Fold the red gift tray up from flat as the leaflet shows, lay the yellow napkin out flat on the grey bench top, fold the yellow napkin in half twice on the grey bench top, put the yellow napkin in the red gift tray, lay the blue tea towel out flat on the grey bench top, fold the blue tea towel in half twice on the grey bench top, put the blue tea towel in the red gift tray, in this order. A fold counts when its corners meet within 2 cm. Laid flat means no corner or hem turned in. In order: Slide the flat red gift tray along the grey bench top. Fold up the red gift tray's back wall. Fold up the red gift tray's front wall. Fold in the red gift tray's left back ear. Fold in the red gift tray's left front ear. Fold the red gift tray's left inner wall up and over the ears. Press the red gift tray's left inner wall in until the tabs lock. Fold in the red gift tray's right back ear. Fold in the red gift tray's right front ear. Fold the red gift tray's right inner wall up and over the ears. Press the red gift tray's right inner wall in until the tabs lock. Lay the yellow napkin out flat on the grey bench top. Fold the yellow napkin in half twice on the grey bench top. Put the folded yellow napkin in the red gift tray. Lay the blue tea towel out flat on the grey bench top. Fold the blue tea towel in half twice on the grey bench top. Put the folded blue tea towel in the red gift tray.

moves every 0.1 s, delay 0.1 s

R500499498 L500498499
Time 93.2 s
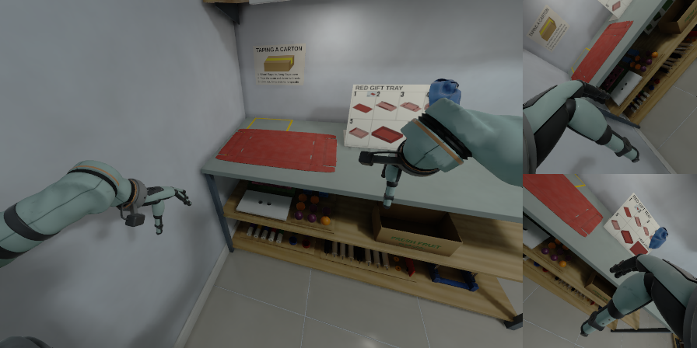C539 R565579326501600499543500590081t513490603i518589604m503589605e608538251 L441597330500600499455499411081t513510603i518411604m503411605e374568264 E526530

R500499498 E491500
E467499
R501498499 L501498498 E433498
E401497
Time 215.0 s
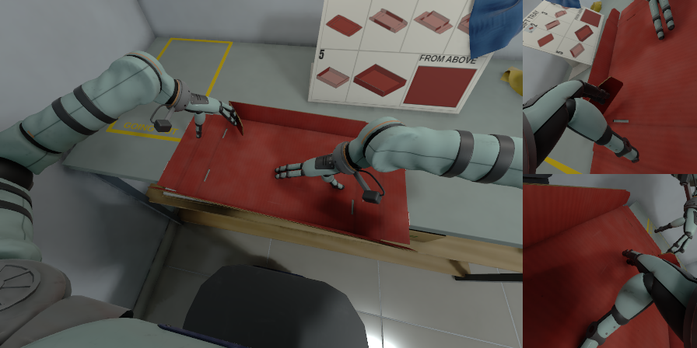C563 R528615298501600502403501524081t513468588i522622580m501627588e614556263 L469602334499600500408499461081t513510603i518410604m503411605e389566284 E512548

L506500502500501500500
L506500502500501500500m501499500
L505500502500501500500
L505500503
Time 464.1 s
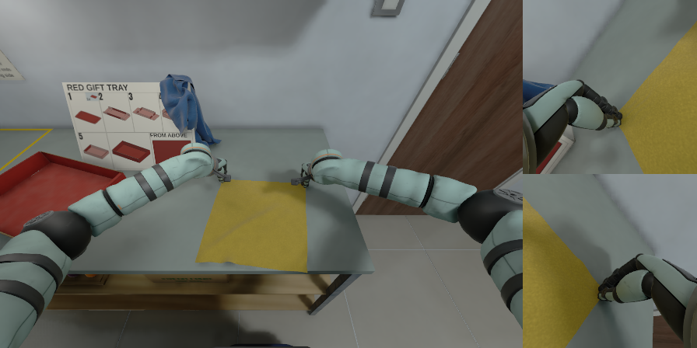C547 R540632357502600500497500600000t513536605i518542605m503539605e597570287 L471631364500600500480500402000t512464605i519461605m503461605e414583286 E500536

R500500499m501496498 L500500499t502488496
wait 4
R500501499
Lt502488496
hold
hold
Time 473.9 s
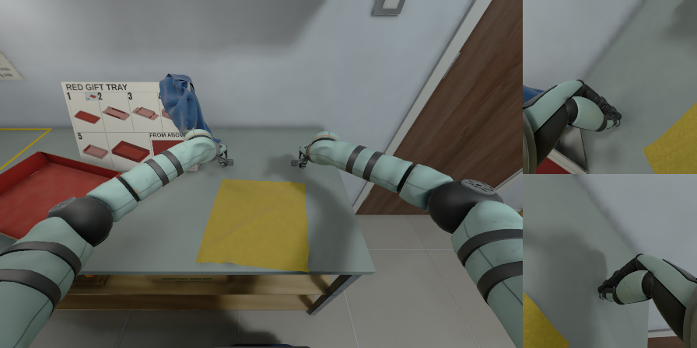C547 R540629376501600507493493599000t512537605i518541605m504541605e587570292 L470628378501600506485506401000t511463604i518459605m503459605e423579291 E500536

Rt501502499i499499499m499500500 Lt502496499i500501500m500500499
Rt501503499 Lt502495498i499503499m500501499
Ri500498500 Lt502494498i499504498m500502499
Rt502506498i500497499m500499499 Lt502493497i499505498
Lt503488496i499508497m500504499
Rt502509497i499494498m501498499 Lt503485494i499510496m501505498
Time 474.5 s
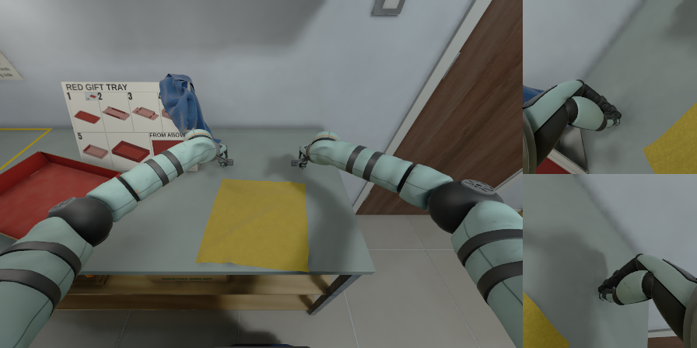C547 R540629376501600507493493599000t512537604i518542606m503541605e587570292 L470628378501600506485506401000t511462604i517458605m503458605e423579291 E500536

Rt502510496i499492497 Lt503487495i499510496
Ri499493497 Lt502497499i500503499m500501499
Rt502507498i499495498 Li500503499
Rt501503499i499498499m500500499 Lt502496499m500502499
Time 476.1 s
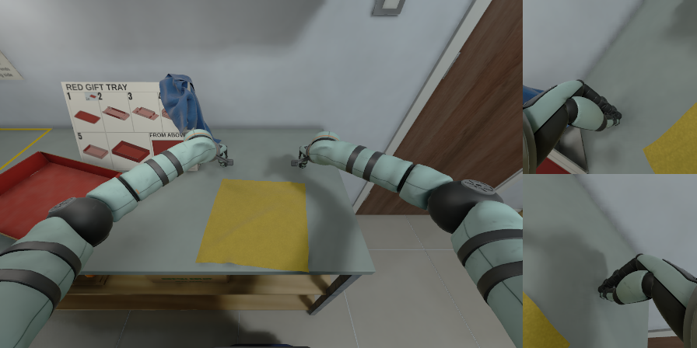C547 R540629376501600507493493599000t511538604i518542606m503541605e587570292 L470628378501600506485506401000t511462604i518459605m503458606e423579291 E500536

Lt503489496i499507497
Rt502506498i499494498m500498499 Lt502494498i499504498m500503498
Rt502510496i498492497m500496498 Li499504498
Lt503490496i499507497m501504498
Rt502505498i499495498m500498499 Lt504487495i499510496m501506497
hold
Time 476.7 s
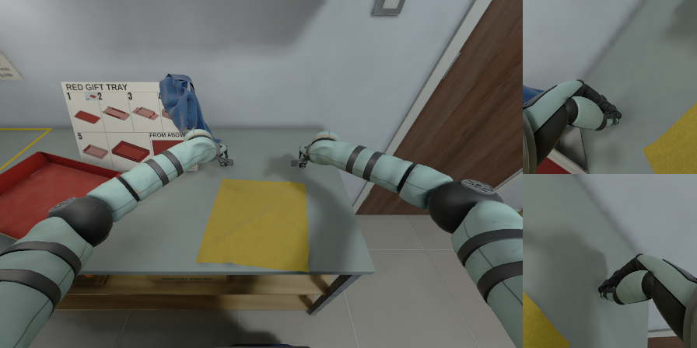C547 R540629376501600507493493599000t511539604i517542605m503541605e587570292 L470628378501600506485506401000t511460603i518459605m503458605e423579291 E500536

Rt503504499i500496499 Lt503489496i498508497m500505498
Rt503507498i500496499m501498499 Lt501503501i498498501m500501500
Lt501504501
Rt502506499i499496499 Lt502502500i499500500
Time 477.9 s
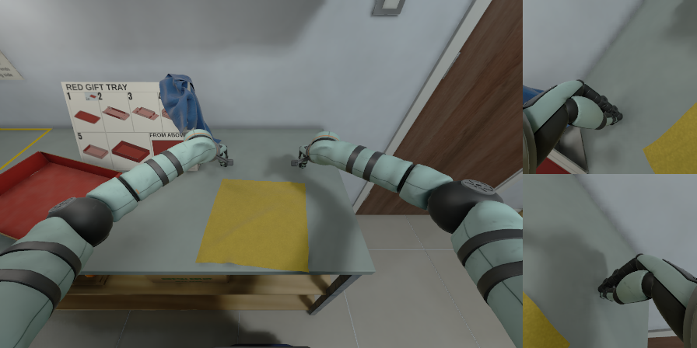C547 R540629376501600507493493599000t511538604i518542605m503542605e587570292 L470628378501600506485506401000t511459603i519461604m503457606e423579291 E500536

Ri499492497 Lt503488495i498508497m501506497
Rt502506498i500494498m500497499 Lt504482492i498512495m501508496
hold
Rt502505499i500496499m500498499 Lt502499500i499501500m500503499
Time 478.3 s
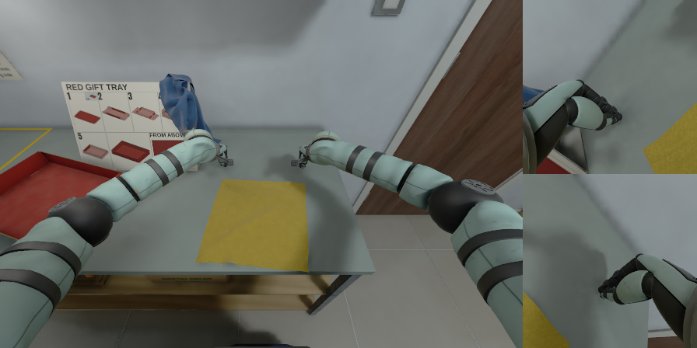C547 R540629376501600507493493599000t511538604i518542605m503542606e587570292 L470628378501600506485506401000t510459603i517461604m503456606e423579291 E500536

Rt502503499i500497499 Lt503495499i500503499m500505498
Rt502503499i499498499 Lt503496499i500502499
Rt502502499m500499499 Lt503499500i500501500m500503498
Rt502503499 Lt502504501i500497501m500501499
Rt502506498i500497499m500498499
Rt503509497i500495498 Lt503500500i500499500m501503499
Lt503495499i499503499m501504498
Rt502506498i499497499 Lt503494498i499504498
Rt502501500i499501501m500499500 Lt503497499i500501499
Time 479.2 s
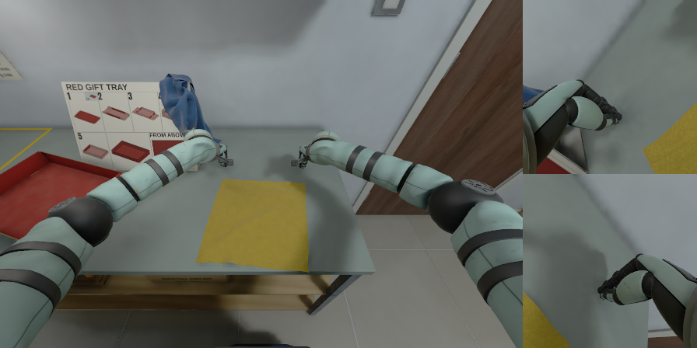C547 R540629376501600507493493599000t511537604i518540605m503542605e587570292 L470628378501600506485506401000t510460603i517461605m503456606e423579291 E500536

Rt502502499i499500500 Lt503497499i500502499
Rt503506498i499496499m500498499 Lt504491497i499506498m500506497
Rt502506499i500497499 Lt504488495i499508497m500507496
Rt503509497i500494498m501497498 Lt503492497i499506498m500506497
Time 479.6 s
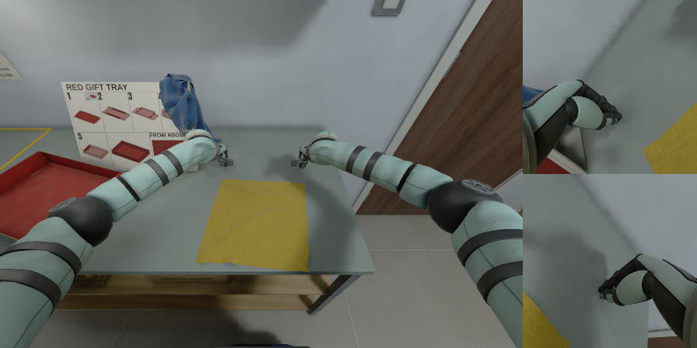C547 R540629376501600507493493599000t511537604i517542605m503542606e587570292 L470628378501600506485506401000t510459603i517461605m503456606e423579291 E500536

Rt503507498i500495498 Lt503499499i500501499m501504498
Rt502503499i499497499m501498499 Lt502505501i500497501m501502499
Rt502502499i499498499m500499499 Li500497501
Lt503496499i499502499m501504498
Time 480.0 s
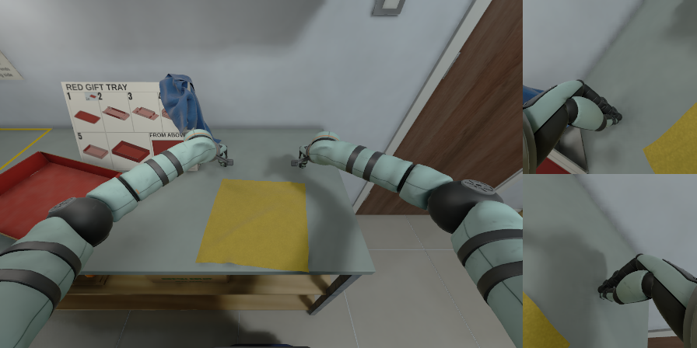C547 R540629376501600507493493599000t511537604i518541605m504542605e587570292 L470628378501600506485506401000t510461603i518461604m503457606e423579291 E500536

Rt502505498i500497499m500498499 Lt504490497i499505498m501506497
Rt503510497i499495498m500496499 Lt504489496i499506497
Rt503512496i499494497m500496498 Lt504492497i500504498m500505497
Rt503509497i499495498 Lt503495499i500502499m500505498
Rt503503499i500499500m500499499 Lt504490496i499506498m501507497
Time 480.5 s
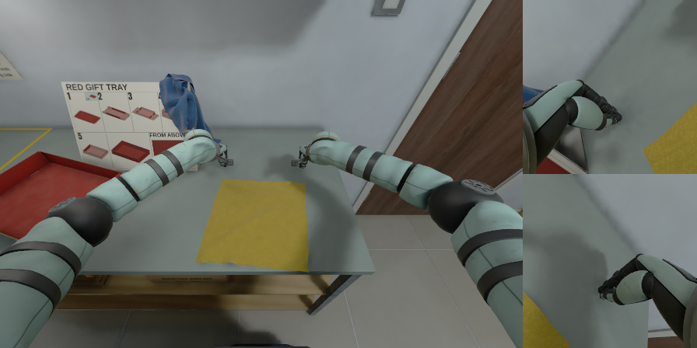C547 R540629376501600507493493599000t510538604i517540605m503542606e587570292 L470628378501600506485506401000t510459603i518462604m503457606e423579291 E500536

Rt503503499
Rt503505498i500498499m501498499 Lt503494498i499504499m501505497
Rt503507498i499496499 Lt503497499i500502499m500505497
Rt503508497i499495498m501497498 Lt503499500i500501500m500504498
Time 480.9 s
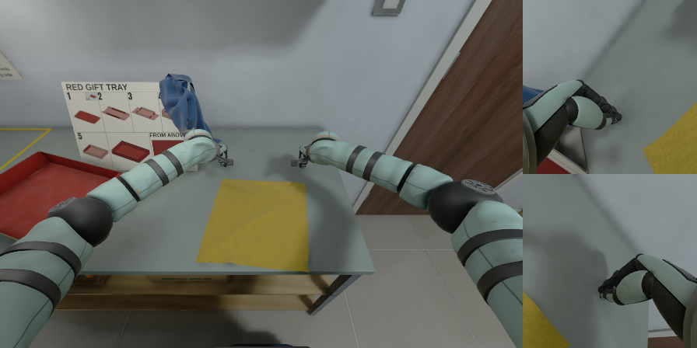C547 R540629376501600507493493599000t511537604i518541605m503542606e587570292 L470628378501600506485506401000t510459603i517461604m504456607e423579291 E500536

Rt503510497i499494498m500496498 Lt503500500i500499500
Rt503511496i499493497 Lt503502501i500498501m500502499
Rt503512496i499492497m500495498
Rt503505499i500497499m501497499 Lt503500500i500499500m500503498
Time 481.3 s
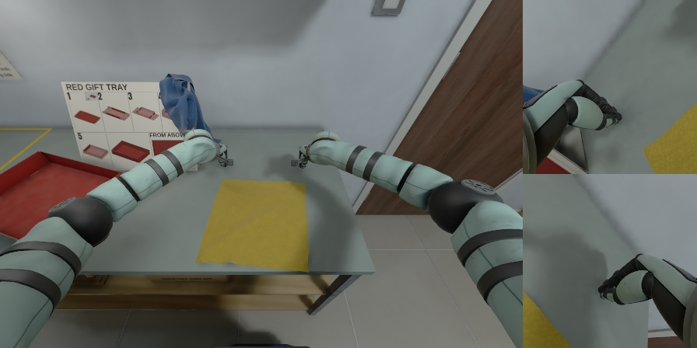C547 R540629376501600507493493599000t510538604i517540605m503542606e587570292 L470628378501600506485506401000t510460604i518461605m503456607e423579291 E500536

Rt503503499i500499500m501498499 Lt503499500i500501500
Rt503502500
Rt503503499i500498499
Rt503505499i500497499
Rt502504498i500498499 Lt503496499i499503499m501505498
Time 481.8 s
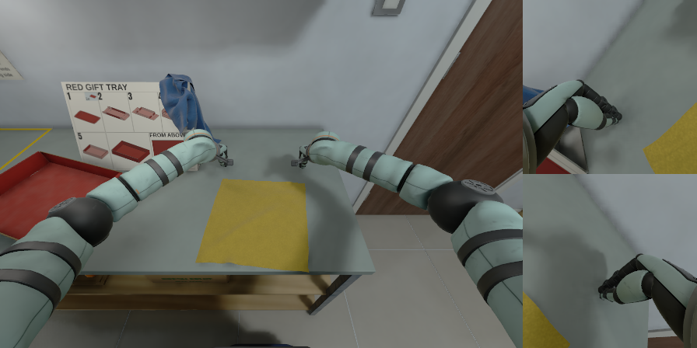C547 R540629376501600507493493599000t511537604i518541605m504543606e587570292 L470628378501600506485506401000t510459603i518460605m503456606e423579291 E500536

Rt502503499m500498499
Rt502502499i499499500
Rt502504499i499499500 Lt503500500i500501500m500504498
Rt503506498i499498499m500497498 Lm500503498
Rt503509497i499495498m500496498
Rt503507497m500497498 Lt503501500i500499500
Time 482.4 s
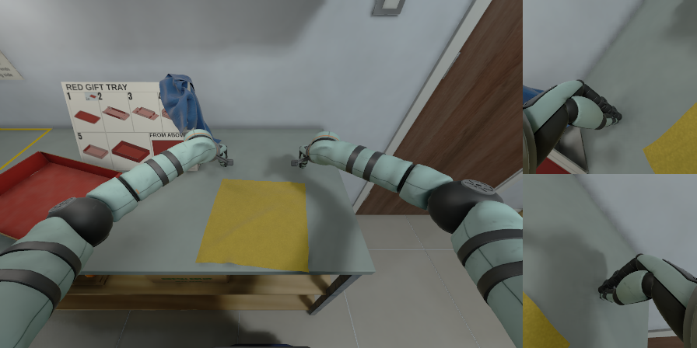C547 R540629376501600507493493599000t510537604i517541605m503542606e587570292 L470628378501600506485506401000t510460603i518461605m503456606e423579291 E500536

Rt503508497
Rm501497498 Lt503499500
Rt504512496i500494497m501495498 Lt503496499i499501499m500504498
Rt504513496i500493497 Lt503495499
Rt504512496 Lt503496499i500501500
Rt503501500i500502501m500498499 Lt504495499i500501500
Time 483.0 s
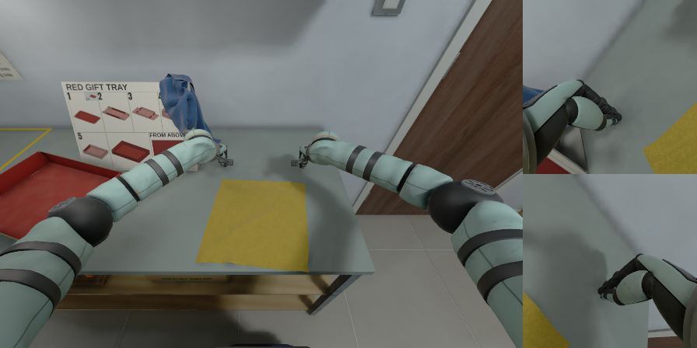C547 R540629376501600507493493599000t510538604i518538604m504543606e587570292 L470628378501600506485506401000t509460603i517462604m503456606e423579291 E500536

Rt502499500i499503501m500499499 Lt504498499i501500500
Lt503500500i500499500m501503498
Rt502503499i499500500m500498499
Rt503511497i499494498m500495498 Lt504489496i499507497m501507497
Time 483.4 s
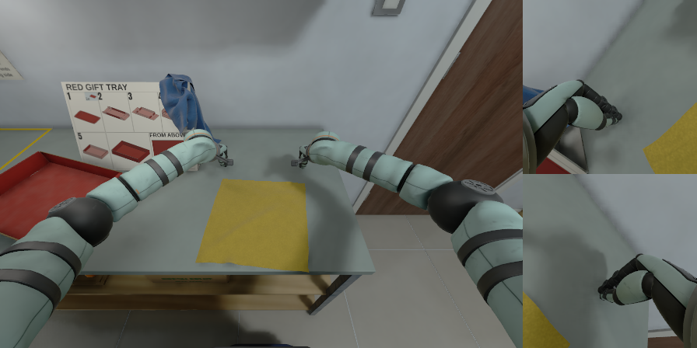C547 R540629376501600507493493599000t510536604i517541605m504543606e587570292 L470628378501600506485506401000t510460603i518461604m503456606e423579291 E500536

R499498498500499500500t503511496m500496498 L500498498500501500500t504488495
R498498496500496500500t503502499i500502500m500503499 L501497496500504500500t503499499i499499500m500500499
R497497492500493500500t503486501i501514502m500512500 L503497493500508500500t502516502i500486502m500488500
R496496488499490500500t503477501i501523501m500519500 L504496489500512500500t502523502i500476502m500484500
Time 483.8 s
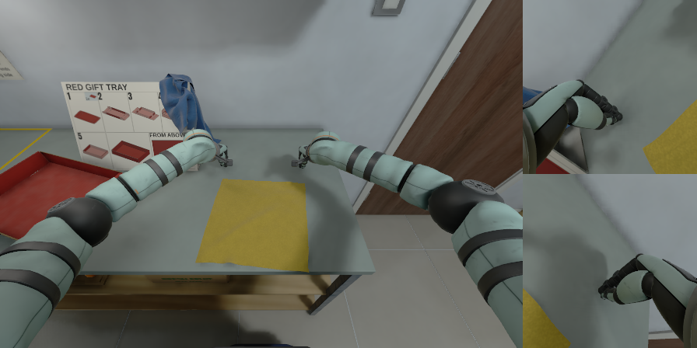C547 R540629375501600507489493599000t510538604i517542605m503545606e588570291 L471628377501600506480506402000t511459603i518461604m503455606e421579290 E500536

R495495485499487500500t502477501i501518501m500515500 L505496486499516500500t503524502i500480501m500483499
R494494484499485500500t500486500i500513499m500511500 L505495485499517500500t501518501i499484500m501488499
R494494484499485500500e508494498 L505495485499517500500t500509500i499493499
R494494484499486500500m500503500 L505495485499518500500
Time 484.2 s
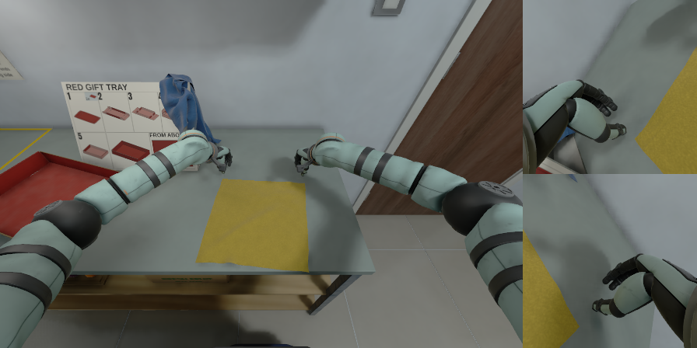C547 R538627370500600506472494596032t512517605i518561606m503561606e592569290 L473627373501600505461505408029t513481605i518440606m503439605e418579289 E500536

R495494484499486500500 L505494485499518500500m500499500
R496494483498486500500 L505494485499517500500
R496494483498486500500 L505494486499517500500
R496496485499485500500 L504497487499517501500
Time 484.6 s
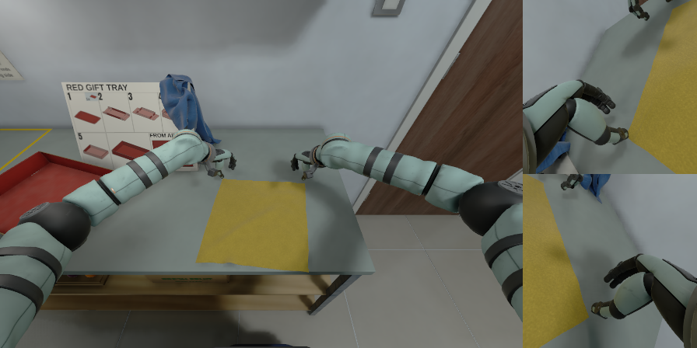C547 R536625364499600504452496587037t512515605i518564605m503564606e597567288 L475625366502600504438504422037t513485605i518436605m504436605e414579288 E500536

R496499486499485499500 L502501489499517501500
R498503487499486499500 L501504490499517500500
R499506489499487500500 L501506491499517500500
R500505492499489500500 L500504493499514501500
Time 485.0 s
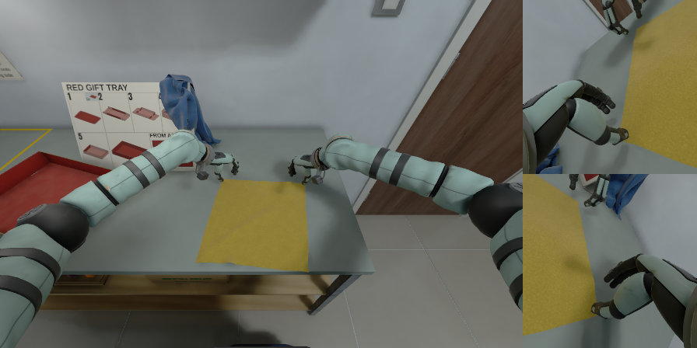C547 R534626357499600503431498573037t512515605i518564605m503564606e599567286 L476626361502600502418502443037t513485605i518436605m504436605e414580287 E500536

R500504494499492499500 L500503495499509501500
R500506496 L500506497
R500508497 L500508498500501500500
R499507498 L500507498
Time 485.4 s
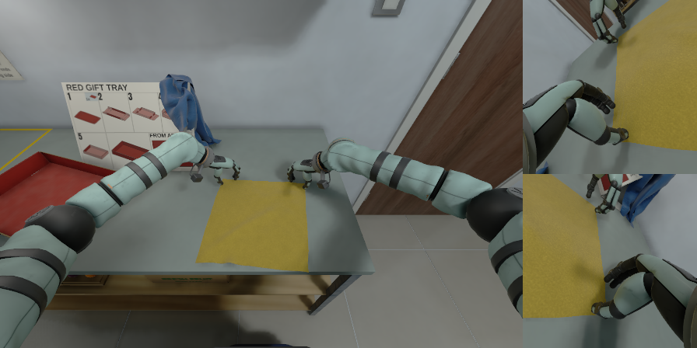C547 R534629355500600502425499566037t512515605i518564605m503564606e599569286 L476629359501600501412501453037t513485605i518436605m504436605e416581288 E500536

R499505499 L500504498
hold
L500500499
Rt501500500
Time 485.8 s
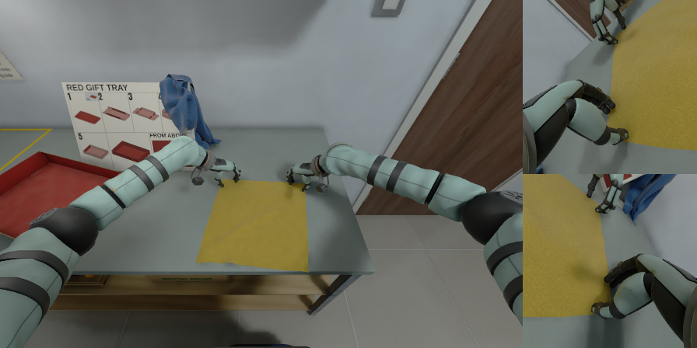C547 R534632355500600502425499566037t512515605i518564605m503564606e598570286 L476631359501600501412501453037t512485605i518436605m504436605e416582288 E500536

hold
Lt501500500
hold
R500499499
R500500499 L500501499
R500501499
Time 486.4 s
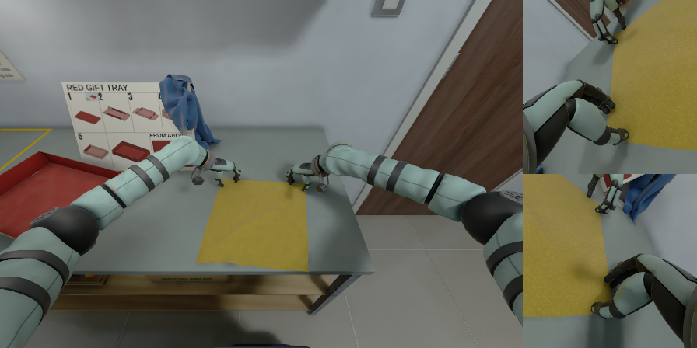C547 R534632355500600502425499566037t513515605i518564605m503564606e598570286 L476631359501600501412501453037t513486605i518436605m504436605e417582288 E500536

hold
R500502499t500499500
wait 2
Rt500503500i500496500m500496500 Lt501497500i500503500m500503500
Rt500505500i500495500m500494500 Lt500495500i500504500m500505500
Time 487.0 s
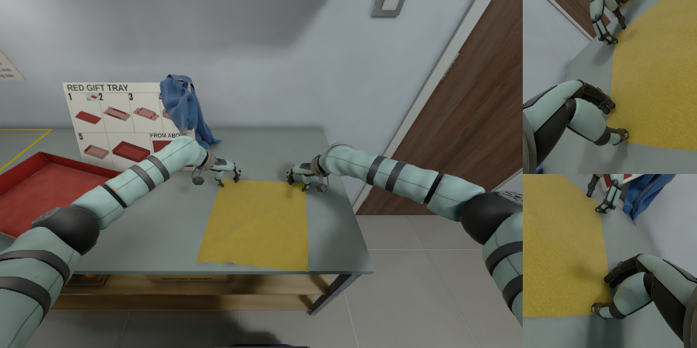C547 R534632356500600502425499566037t512515605i518564605m503564605e598571287 L476631360501600501411501453037t512485604i518436605m504436605e417582288 E500536

R500501499i500495500 Li500504500
Rt500505500i500494500m500494500 Lt500495500i500504500m500505500
Rt500505500i500494500m500494500 Lt500495500i500504500m500505500
R500502499t500505500i500494500m500494500 L500501499i500504500m500505500
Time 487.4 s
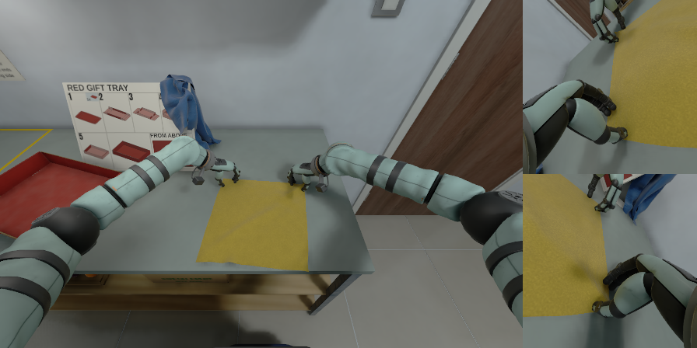C547 R534632356500600501425499566028t512517605i518558606m503557605e598571287 L476631360501600501411501453029t512483605i518441605m504442605e417582288 E500536

Rt500505500i500494500m500494500 Lt500495500i500504500m500505500
Rt501506500i500494500m500494500 Lt501495500i500504500m500505500
Rt501506500i500494500m500494500 Lt501494500i500504500m500505500
Rt501507500i500494500m500494500 Lt501494500i500504500m500505500
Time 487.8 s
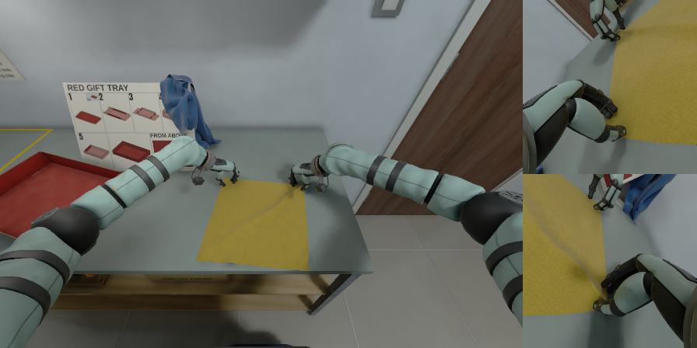C547 R534632356500600502425499566017t512521605i518551606m503550606e598571287 L476631360501600501412501453020t512479605i518446605m504448605e417582288 E500536

R499501499t500507500i500494500m500494500 Lt501494500i500504500m500505500
Rt500507499i500493499m500494499 Lt500494500i500504500m500505500
R500502500t500508500i500493499m500494500 Lt500494500i500505500m500505500
Rt501507500i500494499m500494500 Lt500494500i500505500m500505500
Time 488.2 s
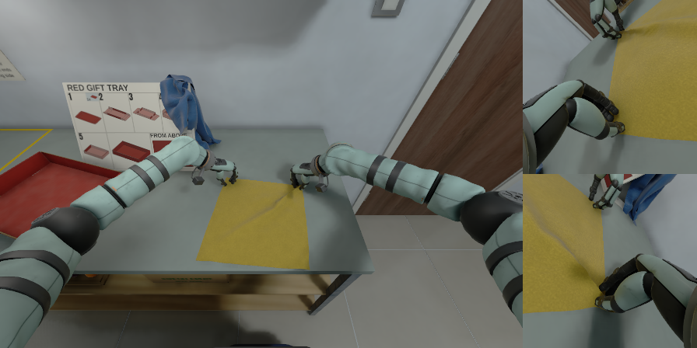C547 R534632356500600502425499566004t512527605i518543606m503543605e598571287 L476631360501600501412501453009t513473605i517451605m504454605e417582288 E500536

R500501499t500506500i500496499 Lt500494500i500505500m500505500
Rt501505499i499499500m500498499 Lt500493500i500505500m500505500
Rt501511497i499495498m501496498 Lt500493500i500505500m500505500
Rt502515495i499493497m501494497 Lt500493499i500505499
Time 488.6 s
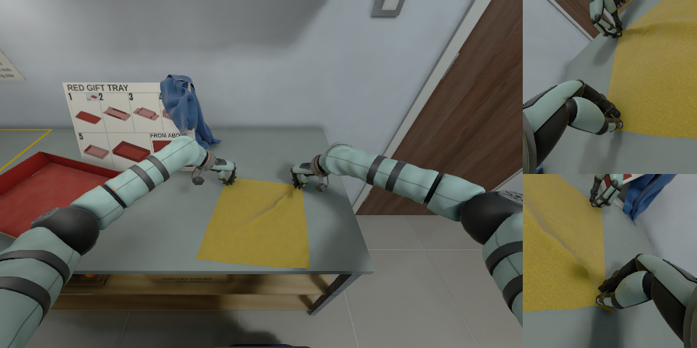C547 R534632356500600502425499566000t512529606i518541605m503540606e598571287 L476631360501600501412501453000t512468605i518455606m504459606e417582288 E500536

R500502499t502516495i499492497 Lt500493499i500503499m500501499
Lt501491497i500505498m500503498
Lt502487496i499506498m500504498
Lt502484495i499508497m500505498
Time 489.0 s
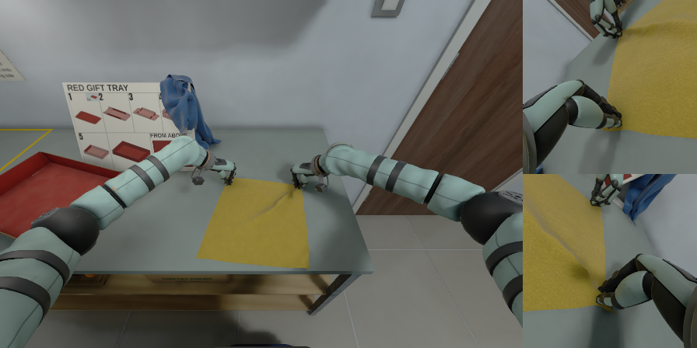C547 R534632356500600502425499566000t512529606i518540605m503540606e598571287 L476631360501600501412501453000t512465606i518459605m503461605e417582288 E500536

hold
Lm501504498
hold
hold
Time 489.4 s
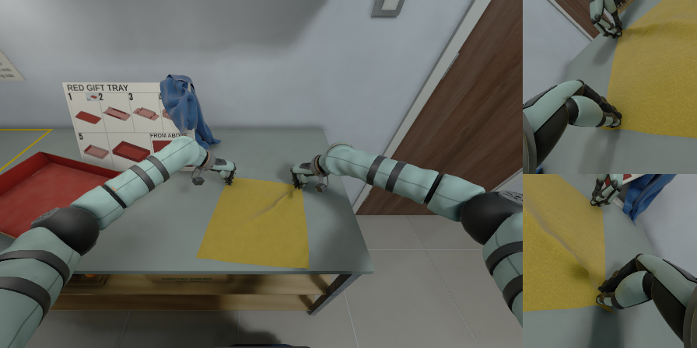C547 R534632356500600502425499566000t512529606i518540605m503540606e598571287 L476631360501600501412501453000t511464605i518460605m503462605e417582288 E500536

R500501499t502518494i498491496m501493497 L500500499t503483494i499509496
R500499499t503524490i498487494m501491495 L500498499t504477490i498513493m501507496
R500496499t503526490 L500496500t504476490i497514493
R500493499i499486493 L500493499t504477490
R500491499 L500490498
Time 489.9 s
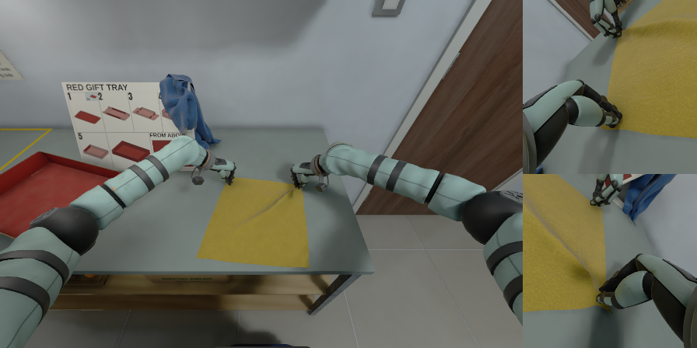C547 R534631355500600502425499566000t513531605i517540605m507540606e599570286 L476631359501600500412501453000t511459604i519460605m502463605e416581287 E500536

R500491499t502524490 L500490498t504480491
R500494498
Lt501505501i498498501m501495501
hold
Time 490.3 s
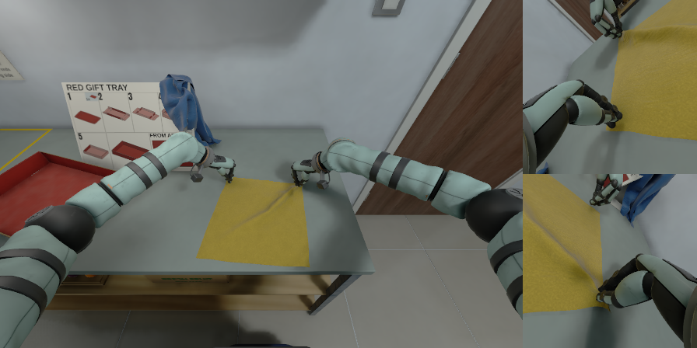C547 R534628355500600502425499566000t514531605i518540605m507541607e599569286 L476628359501600501412501453000t512457604i519460605m502463605e415581288 E500536

L500498499m501496500
L500498499
Lt501502500i500502499
Lt501499499i500504498m500499500
hold
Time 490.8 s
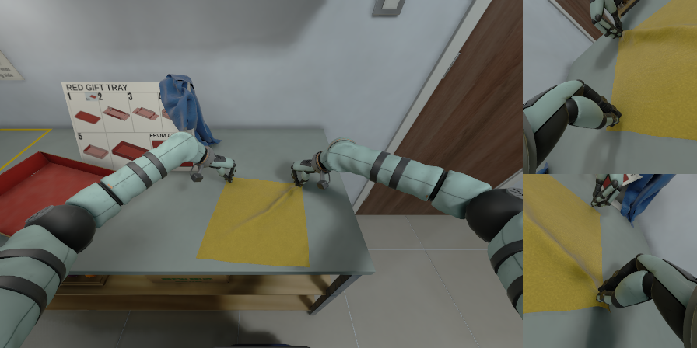C547 R534628355500600502425499566000t514531605i518540605m507541607e599569286 L476628359501600501412501453000t512460604i518457606m504460604e416580288 E500536

Lt502496499i499505498m500500499
Lm500499500
Lt502497499i499503499
Lt502501501i499501500m500499501
Lt502501500
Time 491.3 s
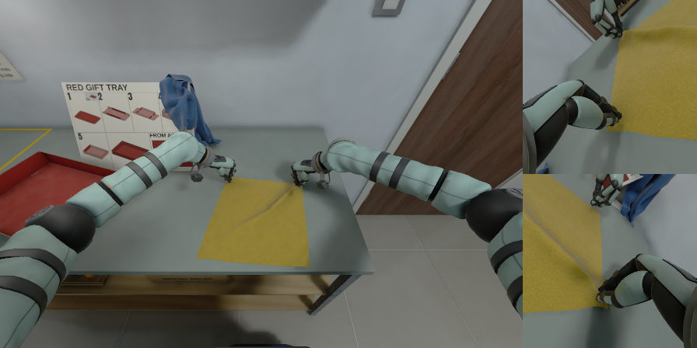C547 R534628355500600502425499566000t514531605i518540605m507541607e599569286 L476628359501600501412501453000t511459603i518458605m503460604e416580288 E500536

Lt502498499i499504498m501500500
Li499505498m500499500
Lt502493497i499508497m500501499
Lt503487494i498512495m500503498
Lm500504498
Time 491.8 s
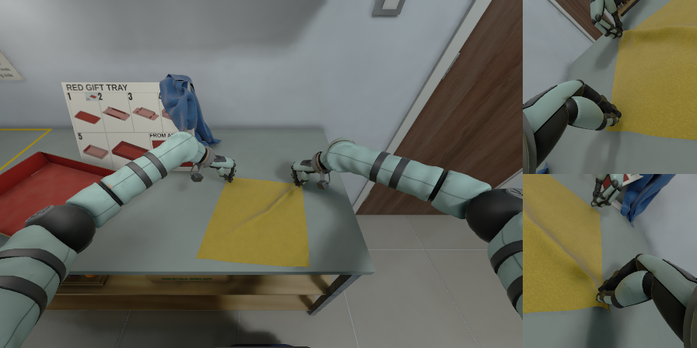C547 R534628355500600502425499566000t514531605i518540605m507541607e599569286 L476628359501600501412501453000t511459603i518457606m503460604e416580288 E500536

Lt503488495
Lt504489495m501503498
Lt504490496i502510496m501502499
hold
Lt503489495i501512495m500503498
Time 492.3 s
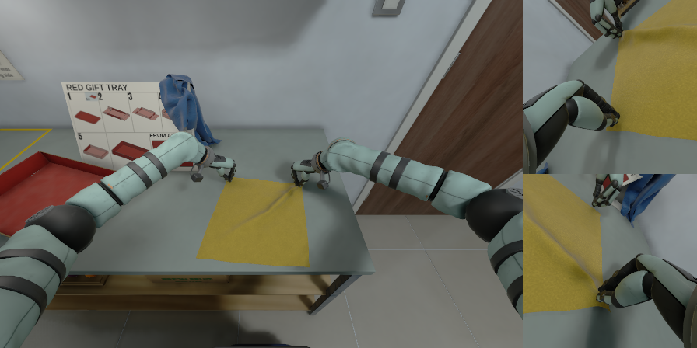C547 R534628355500600502425499566000t514531605i518540605m507541607e599569286 L476628359501600501412501453000t511459603i517457606m503460604e416581288 E500536

Lm500503499
Li498509496
Lt503490495
Lt502491496m501503498
hold
Lt502490496
Lt503488495i497509496m501504498
hold
Lt502491496i498508496m500503498
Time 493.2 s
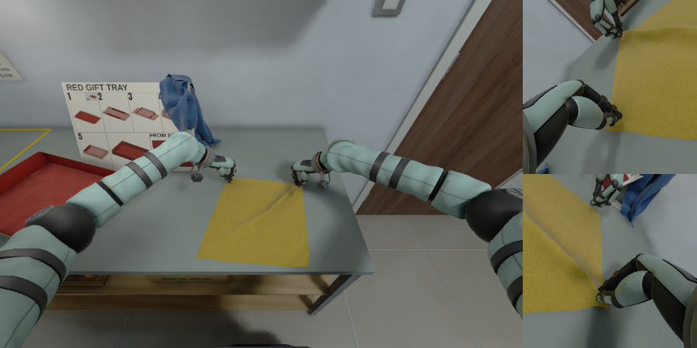C547 R534629355500600502425499566000t514531605i518540605m507541607e599569286 L476628359501600501412501453000t511458603i518460605m503460604e416581288 E500536

Lt502493497i499507497m500503499
hold
Lt503492497i499508497
Lt503493497i499507497
Lt502495498i499506498m501502499
Lt501505502i499499501m500498501
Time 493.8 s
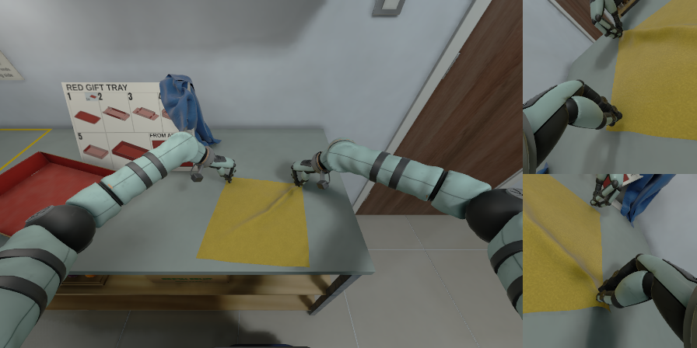C547 R534629355500600502425499566000t514531605i518540605m507541607e599569286 L476628359501600501412501453000t511459603i518460605m504460605e416581288 E500536

hold
Lm500499500
Lt501502501i499500500
Li499501499
Lt502500500i499503499m500501500
Lt502500500m500501500
hold
Lt502501500i500501499m501500500
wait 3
Li499501500
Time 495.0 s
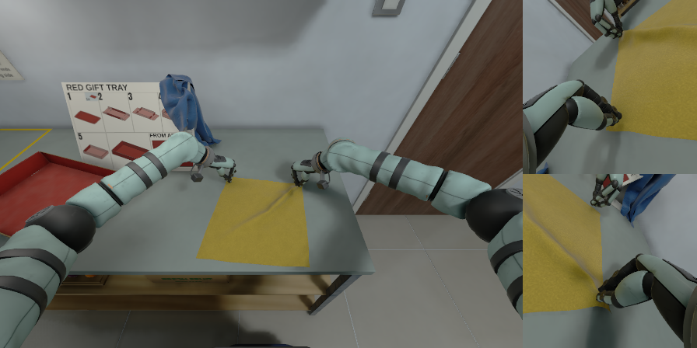C547 R534629355500600502425499566000t514531605i518540605m507541607e599569286 L476628359501600501412501453000t511459603i518460605m504460605e416581288 E500536

Lt502499500
Lt502498499i499502499
Lt502494498i499506498m500502499
Lt502492497i499508496
Lt503489496i498510496m500504498
Lt502494498i499506498m500502499
